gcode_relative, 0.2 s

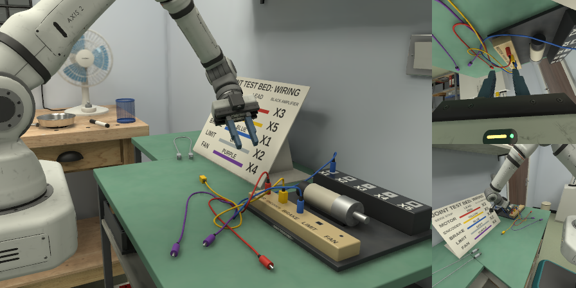R 576 44 147, -5 -73 -68, 97 -20 14, 31. Base. Camera 124 -710 372, 43 87 -26, 90 -44 1

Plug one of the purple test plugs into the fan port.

G91 G1 X-40.1 Y-38.5 Z-12.6 A2.0 B0.7 C-10.4 S30.7
